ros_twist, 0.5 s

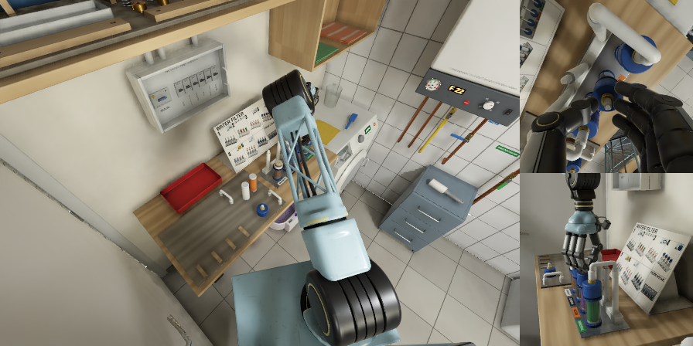R 880 -204 184, -1 -1 -100, -41 -91 1, 23, tips 0 -24 176, 30 21 178, 0 22 178, -30 22 178. Camera 15 189 1045, 61 -12 -78, -19 -98 0

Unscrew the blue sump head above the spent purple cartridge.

twist: {linear: {x: 0.001, y: -0.002, z: -0.001}, angular: {x: -0.01, y: -0.01, z: -1.53}}
gripper: {position: 0.023}
thumb: {thumb_x: 0.000, thumb_y: 0.000, thumb_z: 0.000}
index: {index_x: 0.000, index_y: 0.000, index_z: 0.000}
middle: {middle_x: 0.000, middle_y: 0.000, middle_z: 0.000}
ring: {ring_x: 0.000, ring_y: 0.000, ring_z: 0.000}
